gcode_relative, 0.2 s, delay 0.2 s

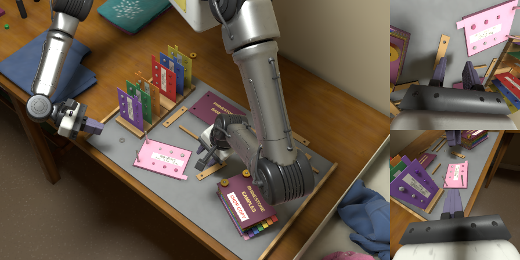R 323 -7 949, -72 59 -37, 64 77 0, 0. L 82 206 902, 21 -27 -94, 22 -92 32, 36. Base. Camera 547 898 2185, -30 -50 -81, -86 52 0

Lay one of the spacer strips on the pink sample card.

T2 G91 G1 X-3.0 Y3.2 Z-1.3 A4.9 B3.1 C-3.2 S36.3
